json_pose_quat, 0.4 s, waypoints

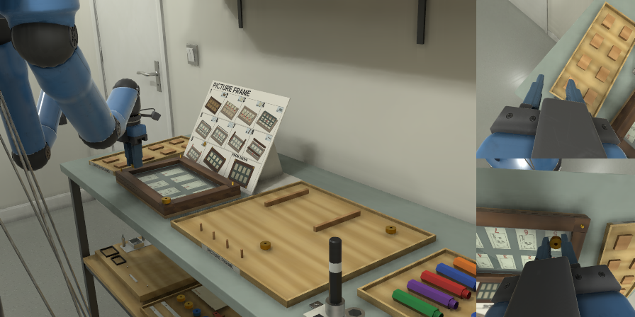R 415 259 926, 0 0 -100, -23 97 0, 24. L 393 576 981, 49 29 -82, 51 -86 0, 46. Base. Camera -209 -1311 1470, 51 80 -31, 83 -55 -5
{"right": {"position": [0.415, 0.259, 0.926], "rotation": [0.000, 0.114, -0.994, 0.001], "gripper": 0.024}, "left": {"position": [0.393, 0.576, 0.981], "rotation": [0.080, -0.921, -0.251, -0.287], "gripper": 0.046}, "base": [0.000, 0.000, 0.000]}

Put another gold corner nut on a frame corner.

{"right": {"position": [0.407, 0.278, 0.927], "rotation": [0.000, 0.149, -0.989, 0.000], "gripper": 0.000}, "left": {"position": [0.394, 0.576, 0.981]}}
